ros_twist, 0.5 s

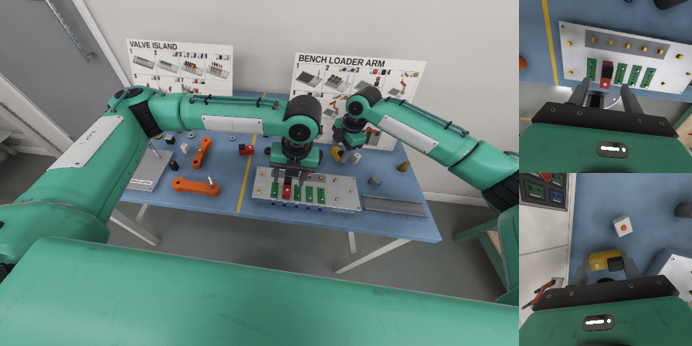R 633 -214 27, 0 0 -100, -91 -41 0, 56. L 439 -32 102, 0 0 -100, -3 -100 0, 60. Base. Camera 129 9 547, 58 8 -81, 14 -99 0

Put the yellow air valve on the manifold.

right_twist: {linear: {x: -0.083, y: 0.045, z: 0.102}, angular: {x: 0.01, y: -0.01, z: 1.16}}
right_gripper: {position: 0.045}
left_twist: {linear: {x: 0.194, y: 0.060, z: -0.003}, angular: {x: -0.01, y: -0.01, z: -1.06}}
left_gripper: {position: 0.070}
cmd_vel: {linear: {x: 0.000, y: 0.000}, angular: {z: 0.000}}
